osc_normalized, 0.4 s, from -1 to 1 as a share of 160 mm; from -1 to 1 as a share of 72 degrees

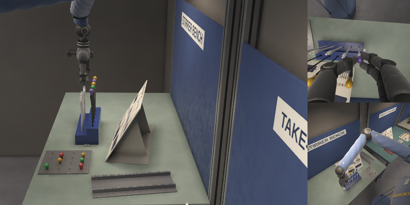R 690 166 250, 0 0 -100, 29 96 0, 6, tips 0 -15 176, 15 14 178, -15 13 178. Base. Camera 268 -1818 866, 36 87 -34, 93 -37 3

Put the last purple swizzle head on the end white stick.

[-0.003, -0.012, 0.000, 0.000, 0.000, 0.000, 0.83, 0.000, -0.075, 0.021, 0.000, 0.061, 0.017, 0.000, 0.056, 0.010, 0.000, 0.000, 0.000]
